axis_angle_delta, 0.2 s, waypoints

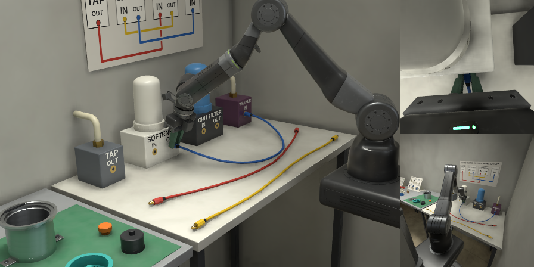R 681 228 58, 34 2 -94, 7 -100 0, 16. Camera -519 1388 640, 65 -70 -31, -74 -67 -3

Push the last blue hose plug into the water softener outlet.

position: -0.2 0.0 0.2; rotation: -0.12 -0.99 0.05 0.2; gripper: 0.0
